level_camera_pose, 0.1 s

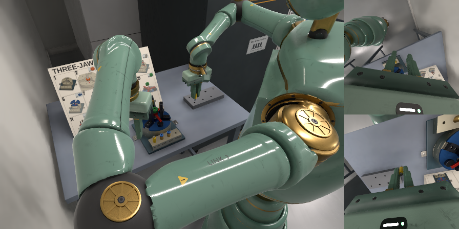R 100 552 746, 1 100 0, -87 1 -49, 11. L -104 408 385, 1 100 -1, -98 1 17, 28. Base. Camera 685, 0 67 75, 100 0 0
R525638437501600500413501451011 L474602346501600499402501517028 B500500500

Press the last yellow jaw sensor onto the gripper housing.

R518638425500600500413500451000
